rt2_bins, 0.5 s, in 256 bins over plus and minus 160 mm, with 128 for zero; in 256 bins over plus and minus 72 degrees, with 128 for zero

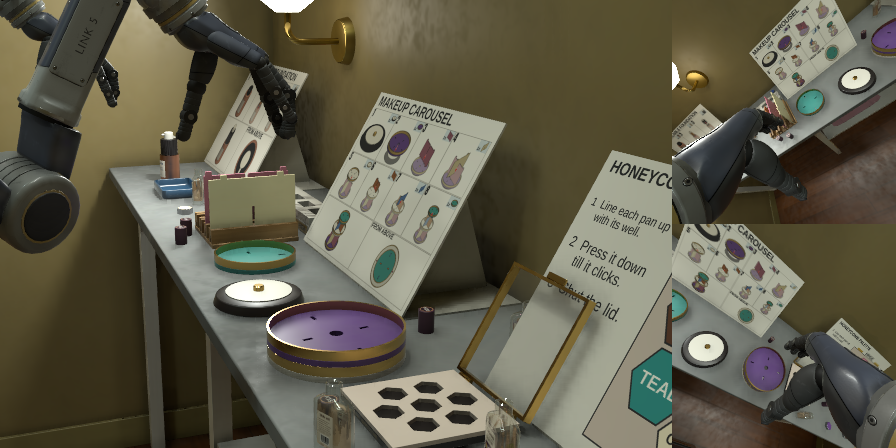R 512 -26 280, 0 0 -100, 100 0 0, 96, tips 15 -12 123, 21 106 124, 4 106 125, -13 107 122, -28 104 102. L 357 399 272, 0 0 -100, -100 0 0, 96, tips 15 12 123, 21 -106 124, 4 -106 125, -13 -107 122, -28 -104 102. Base. Camera 280 -1020 431, 33 91 -25, 94 -34 0

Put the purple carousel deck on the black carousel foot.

0 128 128 128 128 128 128 0 128 128 128 128 128 128 128 128 128 128 128 128 128 128 128 128 129 128 128 128 128 0 128 128 128 128 128 128 128 128 128 128 128 128 128 128 128 172 227 122
